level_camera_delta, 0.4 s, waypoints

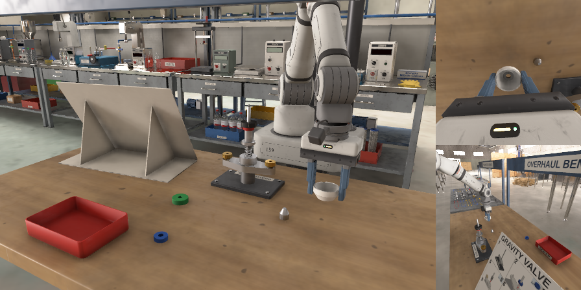R 227 331 684, 0 100 0, -86 0 51, 53. Base. Camera 420, 0 31 95, 100 1 0

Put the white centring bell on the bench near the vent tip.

R503547494500500500497 B500500500
